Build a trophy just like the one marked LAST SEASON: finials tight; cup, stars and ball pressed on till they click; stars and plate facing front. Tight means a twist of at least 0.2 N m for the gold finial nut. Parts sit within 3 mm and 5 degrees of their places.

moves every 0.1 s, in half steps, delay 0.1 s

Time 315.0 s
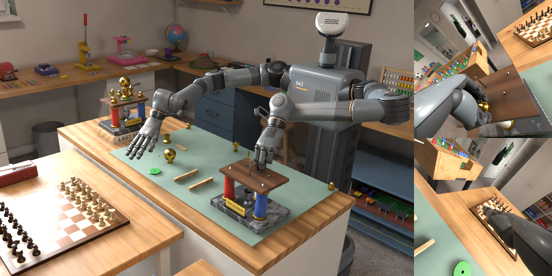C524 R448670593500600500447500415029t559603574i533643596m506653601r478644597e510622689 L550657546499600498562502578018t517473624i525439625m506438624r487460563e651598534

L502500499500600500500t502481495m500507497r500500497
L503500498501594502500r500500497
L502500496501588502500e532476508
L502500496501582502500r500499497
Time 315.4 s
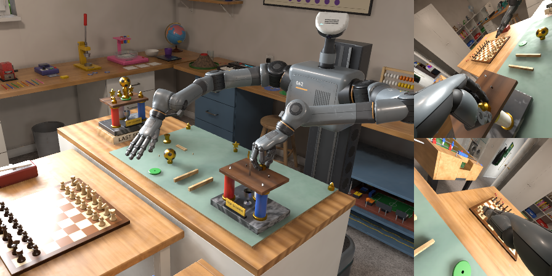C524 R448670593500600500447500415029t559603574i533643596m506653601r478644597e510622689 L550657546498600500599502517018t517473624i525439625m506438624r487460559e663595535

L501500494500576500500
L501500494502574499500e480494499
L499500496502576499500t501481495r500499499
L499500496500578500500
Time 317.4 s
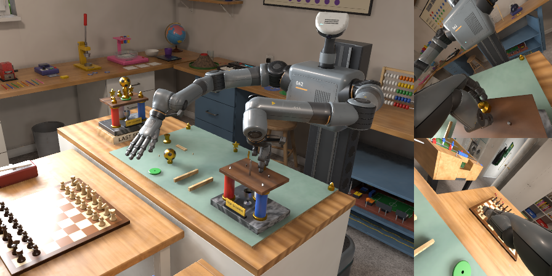C524 R448670593500600500447500415029t559603574i533643596m506653601r478644597e510622689 L550657546502600504469504405032t517478624i526429625m506430625r487459560e623606541

Lr500501505
Li500501500
Lr500500502
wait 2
L500500500498456501500e540494481
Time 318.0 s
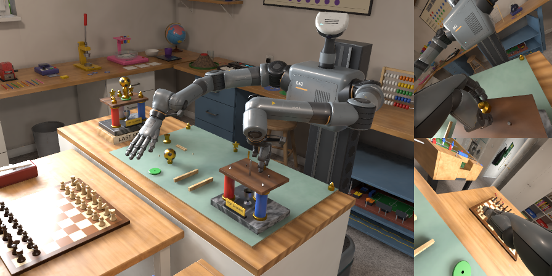C524 R448670593500600500447500415029t559603574i533643596m506653601r478644597e510622689 L550657546502600504469504405031t517477624i526430625m506430625r487460566e623606541

L500500500498412501500
L504498499501396502500e602482466
L504498499501394502500
L500496500501394502500
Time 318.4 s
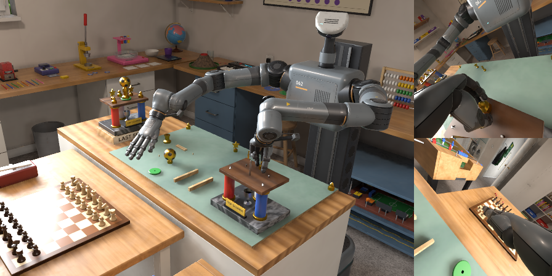C524 R448671593500600500447500415029t559603574i533643596m506653601r478644597e510622689 L550657546500600502520502402031t517477624i526430625m506430625r487460567e637604536

L499498503501396502500e593462496
L501500502501404502500
L503498501501416502500e557452510
L500500500501422502500
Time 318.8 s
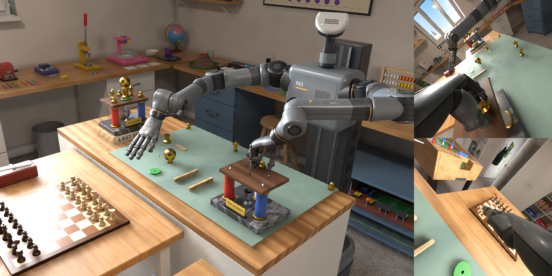C524 R448670593500600500447500415029t559603574i533643596m506653601r478644597e510622689 L550657546499600501583501444031t517477624i526430625m506430625r487460567e656596534

L498500501499426503500
L501500504499430503500
L501498504501426502500e514520496
L499498503499416503500e499548488
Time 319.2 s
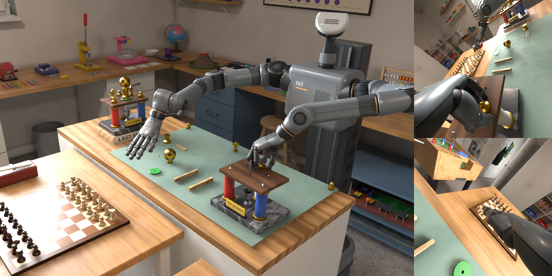C524 R448671593500600500447500415029t559603574i533643596m506653601r478644597e510622689 L550657546499600500600501498031t517477624i526430625m506430625r487460567e663590536

L500500500499406503500
L497500499498400501500
L498500501500396500500t500496500i500504500m500504500
L498500501500394500500t500494500i500505500m500506500e407504504
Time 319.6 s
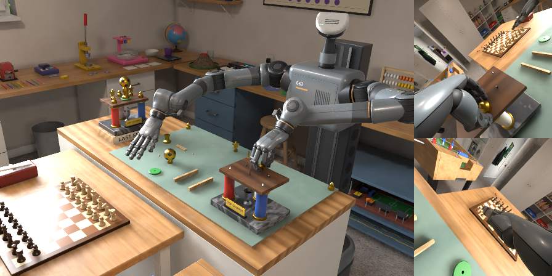C524 R448670593500600500447500415029t559603574i533643596m506653601r478644597e510622689 L550657546498600500578502562031t517477624i526430625m506430625r487460567e657597534

L500500500499404498500t500494500i499505500m500506500
L500498500496444498500t500500499i499506500m500506500
L500500500i499506500m500506500
L500500500499498498500i499506500m500506500
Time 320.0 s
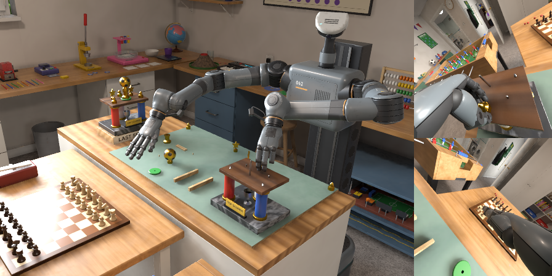C524 R447671593500600500447500415029t559603574i533643596m506653601r478644597e510622689 L550657546499600498525502597022t516474624i525436625m506437625r487460567e641598535

L501500502502510499500t501493499i500502499m500502499
L501502502502548499500t502485497i500504498m500503497r500500498
L501502502500588500500t502479495i499507497m500506496r500500497e581492492
L503500501500602500500i499509497m500508496r500500497
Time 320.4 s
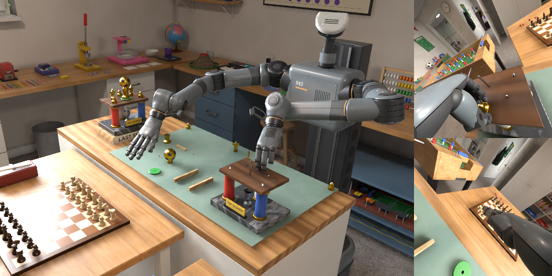C524 R447671593500600500447500415029t559603574i533643596m506653601r478644597e510622689 L550657546499600498540502592019t516474623i525438625m506439625r487460566e645598535

L502500499500604500500r500500497
L501500497500598500500r500500497
L502500499501590502500i499510497r500500497e539478508
L501500497501584502500r500500497
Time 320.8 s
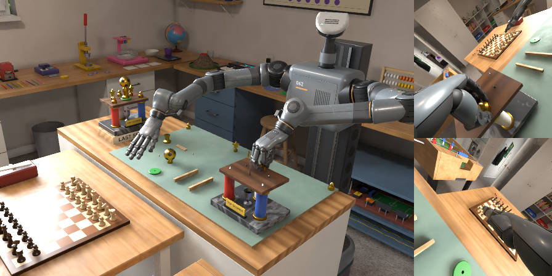C524 R448670593500600500447500415029t559603574i533643596m506653601r478644597e510622689 L550657546499600499592502539018t517472623i525438625m506439624r487460562e661597534

L501500497501576502500
L501500497500572500500t501483495r500499497
L501500497500574500500e472500497
L499500496502576499500
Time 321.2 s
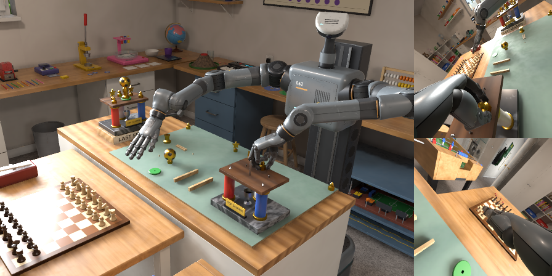C524 R448670593500600500447500415029t559603574i533643596m506653601r478644597e510622689 L550657546498600501598502480017t517472623i525437625m506439624r487459559e663594535

L499500498502578499500t500483495i499511496r500499499
L499500498500588500500
L499500498500600500500e416538500
L499500498502604499500
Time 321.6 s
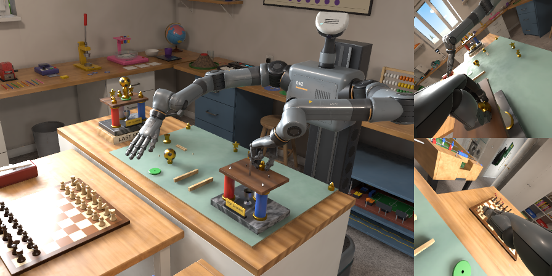C524 R448670593500600500447500415029t559603574i533643596m506653601r478644597e510622689 L550657546498600502568502427017t517472623i525437625m506439624r487458557e652599534

L499500498502606499500e391524520
L499500498502606499500
L497500499499598498500t500488497i499508498m500507498r500499500
L498498501499562498500t500496499i500503499m500502499r500499500
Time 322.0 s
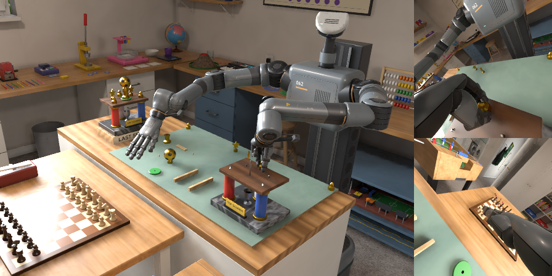C524 R448670593500600500447500415029t559603574i533643596m506653601r478644597e510622689 L551657546500600504496504400017t516472623i525437625m506438624r487458557e631605538

Lt500501500i500499500m500500499r500501500
L500500500t500501500m500499500r500501500
Lt500502500i500499500m500498500
Lt500502500i500498500m500498500
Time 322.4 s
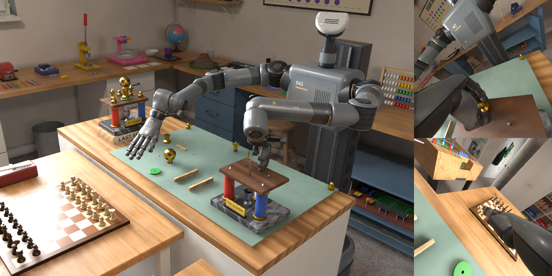C524 R448670593500600500447500415029t559603574i533643596m506653601r478644597e510622689 L550657546501600503469504405021t517473623i525435625m506437625r487458557e623606541

Lt500504500i501494500m500494500r500500502
L500498500500502500500m500494500r500501505
Lt500501500i500497500r500501505e497490502
Lr500501506
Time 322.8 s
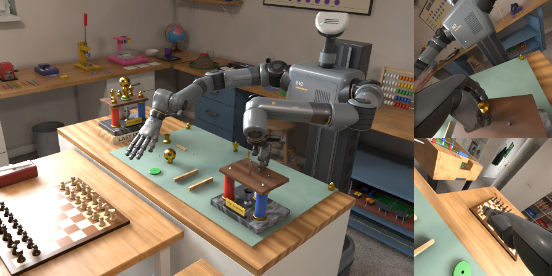C524 R448671593500600500447500415029t559603574i533643596m506653601r478644597e510622689 L550657546501600503468504405030t517477623i526430625m506431625r487459560e623605541

L500500500r500501505
hold
Lr500500502
hold
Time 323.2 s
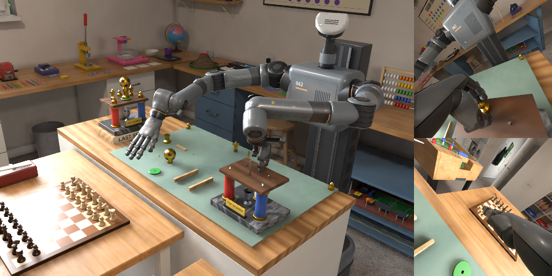C524 R448670593500600500447500415029t559603574i533643596m506653601r478644597e510622689 L550657546501600503468503405030t517476623i526430625m506430625r487460566e623605541

hold
L501500502500460500500
L500500500500420500500
L503498498500406500500e592488468
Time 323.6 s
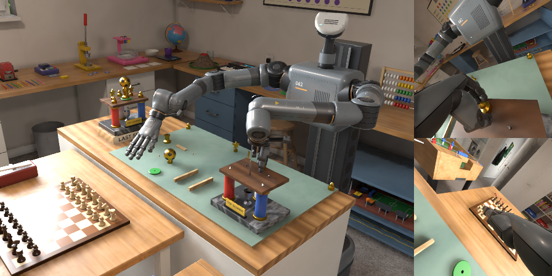C524 R447671593500600500447500415029t559603574i533643596m506653601r478644597e510622689 L550657547501600503497503400030t517476623i526430625m506430625r487460566e630605538

L503498498501404502500
L503498501501404502500e599476482
L500500500501404502500
L500498500501406502500e579462500
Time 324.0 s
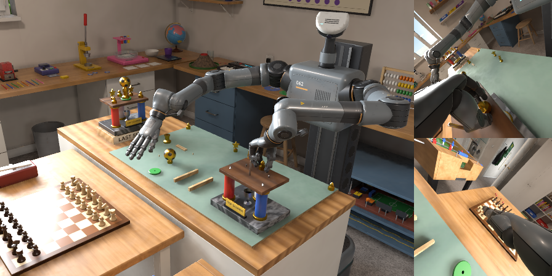C524 R448671593500600500447500415029t559603574i533643596m506653601r478644597e510622689 L550657546500600502557502418030t517476623i526430625m506430625r487460566e646601534

L500498500501410502500
L500498500499418503500e547448512
L501500502499426503500
L501498502499430503500
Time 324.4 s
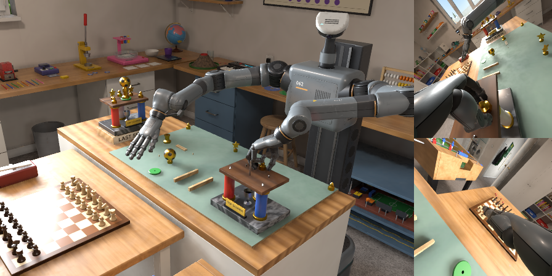C524 R448670593500600500447500415029t559603574i533643596m506653601r478644597e510622689 L550657546499600501595502470030t517476623i526430625m506430625r487460566e659592535

L499500503501430502500e519508499
L499498503501430502500e510530493
L500500500498424501500
L498500501498414501500
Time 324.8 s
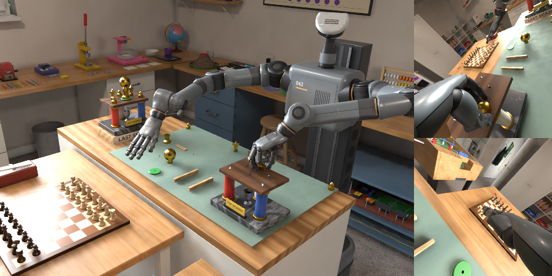C524 R448671593500600500447500415029t559603574i533643596m506653601r478644597e510622689 L550657546498600501597502523030t517476623i526430625m506430625r487460566e663592536

L498500501498408501500
L498500501500406500500e434500498
L498500501500406500500t500496501i499506500m500505500
L500498500499406498500
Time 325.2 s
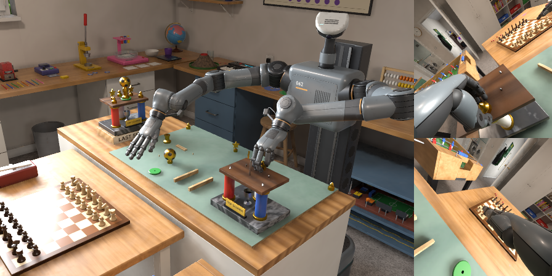C524 R448670593500600500447500415029t559603574i533643596m506653601r478644597e510622689 L550657546498600499560502580030t517476623i526430625m506430625r487460566e653595535

L501500502499426498500t500498500i499507500m500505500
L501500502499464498500t501501500i499507500m500505500
Li499507500m500505500
L502500499499500498500i500502499m500505500
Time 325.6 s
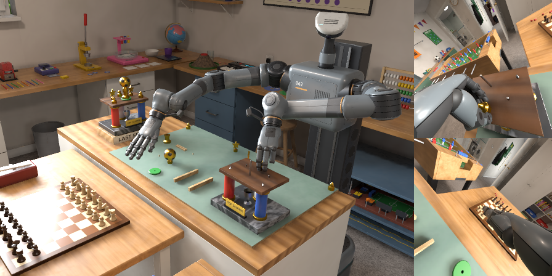C524 R447671593500600500447500415029t559603574i533643596m506653601r478644597e510622689 L550657546499600498521502598022t517475624i525438626m506437625r487460566e640596536

L501502502499522498500m500506500
L501502502499560498500t500493499i499506499m500502499e558492490
L501500502500586500500t501486497i499510498m500504497r500500498
L501500502502594499500t501479494i499513496m500507496r500500497
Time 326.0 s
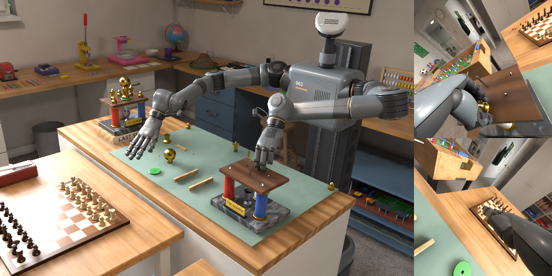C524 R447671593500600500447500415029t559603574i533643596m506653601r478644597e510622689 L550657546499600498548503587020t517475624i525439626m506440625r487460566e645595535

L503500501502596499500t501479494i499514495m500508496r500500497e577496500
L503500501501596502500t501481494r500500497
L503500501501590502500r500500497
L502500499501580502500r500500497
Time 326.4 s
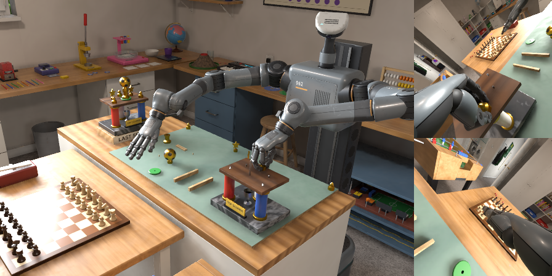C524 R447671593500600500447500415029t559603574i533643596m506653601r478644597e510622689 L550657546498600499594502534017t517473624i525439626m506440624r487460562e661594535

L503500498500574500500r500500497
L502500496500572500500
L502500496500572500500t502482495r500499498
L502500496500576500500
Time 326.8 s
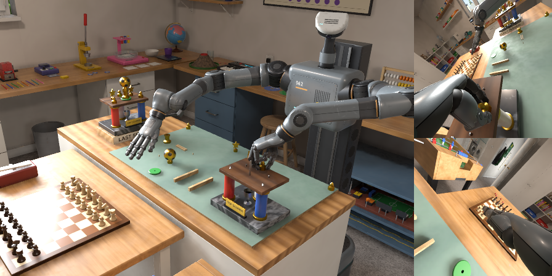C524 R447670593500600500447500415029t559603574i533643596m506653601r478644597e510622689 L550657546497600501596503471017t517473623i525439626m506440624r487459559e662593535

L501500497502584499500
L501498497502590499500r500499498
L501498497502592499500
L501500497500594500500
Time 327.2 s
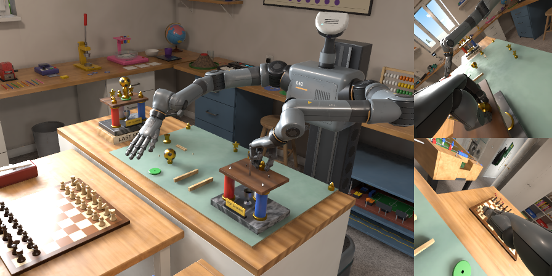C524 R448670593500600500447500415029t559603574i533643596m506653601r478644597e510622689 L550657547498600503565503424017t517473623i525439626m506440624r487458557e653600534

L501500497500596500500e405518515
L499500496499596498500
L499500496499596498500
L499498496499582498500t501488497i499510497m500505498
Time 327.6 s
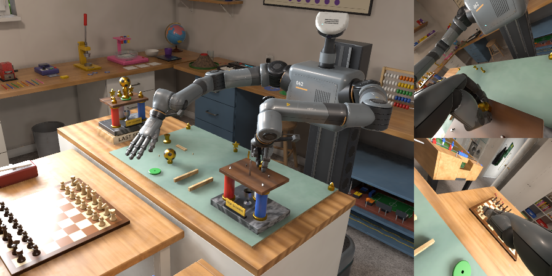C524 R448670593500600500447500415029t559603574i533643596m506653601r478644597e510622689 L551657547500600504489504401017t517473623i525439626m506440624r487458556e629606539

L499498496499546498500t500497500i500502500m500501500
L501498497500516500500t500501500i500499500m500499500
Lt500502500
L499500498t500502499i500499499m500499499
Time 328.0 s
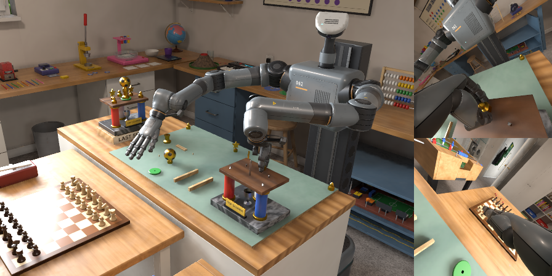C524 R448670593500600500447500415029t559603574i533643596m506653601r478644597e510622689 L551657546501600504468504405021t517475624i525436626m506437625r487458556e623607541

Lt500503499i500499499m500498499
Lt500505500i501493499m500493499r500501503
Lt500503501i501492499m500492500r500501505
Lt500500501i501494499m500494500r500502506
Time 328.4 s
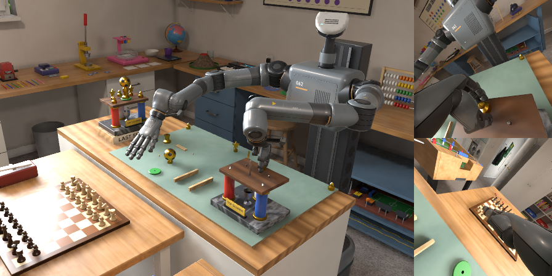C524 R448671593500600500447500415029t559603574i533643596m506653601r478644597e510622689 L550657546501600504468504405030t517478623i525432625m506433624r487459558e623607541

Lt500498500i500499500m500499501r500501506
Lr500500505
Li500502500m500501500
Lr500500502
